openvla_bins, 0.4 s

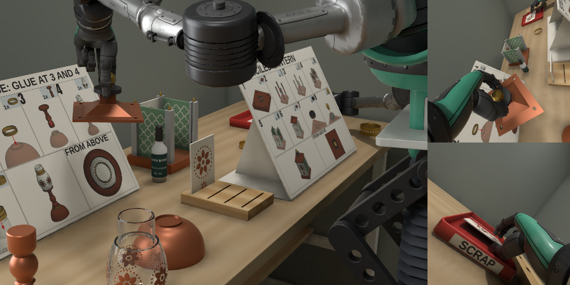R 193 -83 1939, -65 55 52, -62 -78 4, 19, tips 15 30 124, 24 64 125, 6 64 126, -10 40 65, -22 40 58. L -202 -104 1208, -2 95 30, 13 30 -95, 43, tips 15 -16 125, 23 -75 126, 6 -74 124, -10 -43 56, -22 -42 51. Camera 525, 2 -95 -30

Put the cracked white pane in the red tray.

135 129 123 128 128 128 57 128 127 128 128 128 128 128 128 128 128 128 128 129 127 129 128 128 128 128 128 128 76 128 128 128 128 128 128 128 128 128 128 128 128 128 128 128
